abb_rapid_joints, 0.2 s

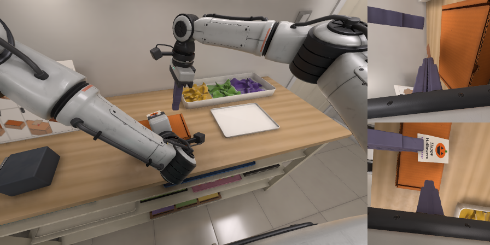R joints 103 18 -100 65 111 -84 -48, 564 -76 996, -1 17 -99, 100 6 0, 0. L joints 113 -10 -128 112 45 -94 58, 521 8 985, 93 16 -34, -32 -15 -94, 0. Torso joints 356. Base. Camera 149 -18 1327, 69 -15 -71, -22 -98 0
T_ROB_R: MoveAbsJ [103.1,18.4,-99.8,65.2,110.7,-83.7,-48.0], vmax, fine, tool0;
T_ROB_R: g_MoveTo 0.0;
T_ROB_L: MoveAbsJ [113.1,-10.1,-128.3,111.8,45.1,-94.0,58.3], vmax, fine, tool0;
T_ROB_L: g_MoveTo 0.3;
Set_torso [355.9];
Set_base [0.0,0.0,0.0];

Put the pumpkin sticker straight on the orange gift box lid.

T_ROB_R: MoveAbsJ [103.2,18.4,-99.8,65.2,110.7,-83.7,-48.0], vmax, fine, tool0;
T_ROB_L: MoveAbsJ [110.7,-11.3,-127.3,114.3,40.1,-94.7,52.5], vmax, fine, tool0;
T_ROB_L: g_MoveTo 0.0;
Set_torso [354.9];
